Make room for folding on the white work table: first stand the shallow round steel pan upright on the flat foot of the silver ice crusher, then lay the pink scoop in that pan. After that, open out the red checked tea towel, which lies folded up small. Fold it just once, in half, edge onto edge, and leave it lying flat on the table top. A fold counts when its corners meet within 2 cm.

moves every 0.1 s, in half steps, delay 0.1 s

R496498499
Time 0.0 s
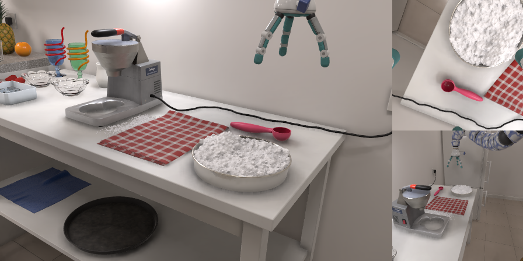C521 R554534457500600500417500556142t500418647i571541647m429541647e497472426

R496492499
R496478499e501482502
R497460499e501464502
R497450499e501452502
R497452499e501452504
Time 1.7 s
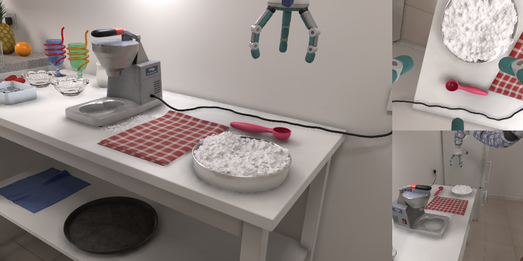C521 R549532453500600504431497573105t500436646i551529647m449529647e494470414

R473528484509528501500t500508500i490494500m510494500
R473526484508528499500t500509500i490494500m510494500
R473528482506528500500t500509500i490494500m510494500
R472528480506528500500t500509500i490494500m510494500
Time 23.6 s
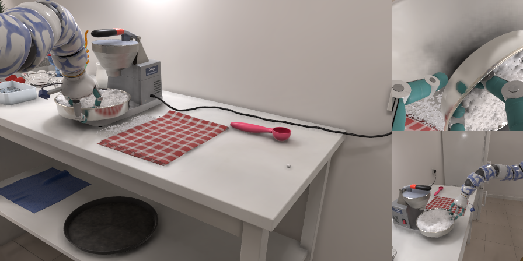C521 R422588505499588547498453588029t500478647i519511647m481511647e423526406

hold
R498502501
hold
hold
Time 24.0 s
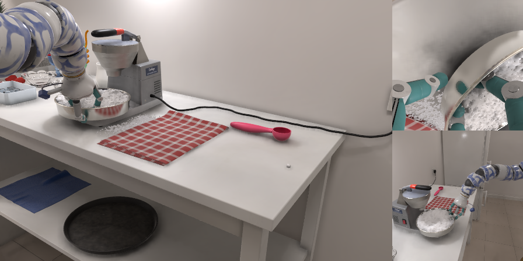C521 R422588505499588547498453588029t500478647i519511647m481511647e423526406

hold
hold
hold
hold
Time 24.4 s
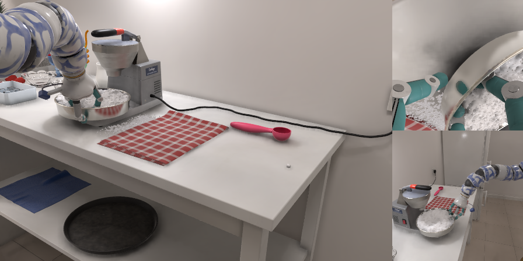C521 R422588505499588547498453588029t500478647i519511647m481511647e423526406

hold
hold
R497480497t500497500i503502500m497502500
R497458492t500491500i508504500m492504500
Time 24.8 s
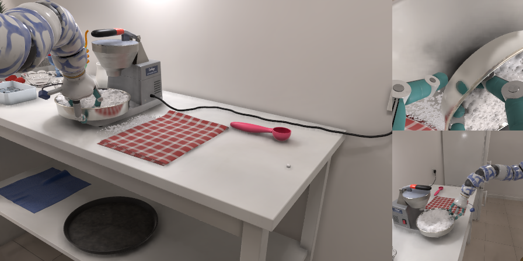C521 R422588505499588547498453588030t500477647i520511647m481511647e423526406

R501436489
R507428489500502500500
R528434490497508499500
R554446492495514498500
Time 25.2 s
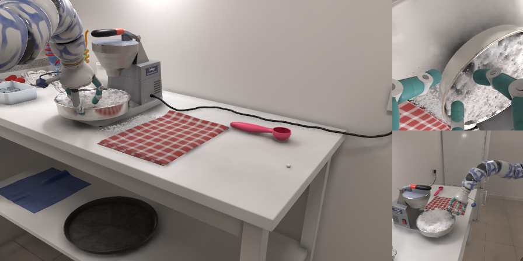C521 R424576503500589546499454589046t500469647i527515647m473515647e423522404

R587464493490520497500
R610480494488526496500
R623488495487530494500
R628492498487532492500
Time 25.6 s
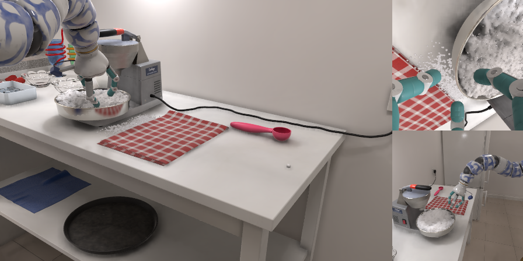C521 R439573502506591541509458590046t500469647i527515647m473515647e428520408

R632492497487532492500
R630494495487532494500e556482540
R624492497487530494500
R614490499489528493500
